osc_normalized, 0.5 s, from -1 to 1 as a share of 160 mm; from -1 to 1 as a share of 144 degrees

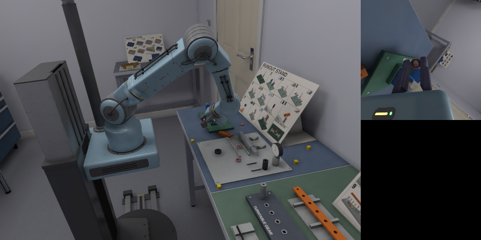R 429 93 79, -43 67 -61, -69 19 69, 21. Base. Camera 165 -891 611, 13 88 -46, 98 -19 -8

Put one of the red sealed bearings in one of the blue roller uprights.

[0.515, -0.049, 0.019, 0.098, -0.008, -0.008, 0.73, 0.000, 0.000, 0.000]
